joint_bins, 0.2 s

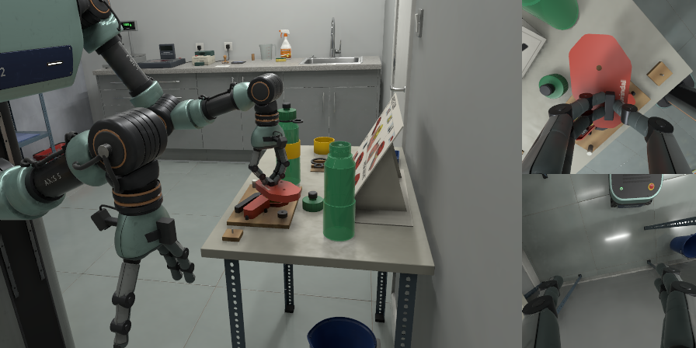R joints 27 0 88 0 -115 -90, 544 -237 163, 0 0 -100, 0 100 0, 126, tips 0 -75 146, 12 74 147, -12 74 147. L joints 17 17 93 18 -110 48, 497 337 123, 0 0 -100, -68 -73 0, 8, tips 0 14 145, 12 -11 146, -12 -11 146. Torso joints 835. Base. Camera 884 -638 536, -36 86 -36, 93 37 -5

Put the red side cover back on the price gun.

128 128 128 128 128 128 255 128 128 128 128 128 128 128 128 128 123 142 130 141 132 101 0 128 128 128 128 128 128 128 128 128 128 128 128 128
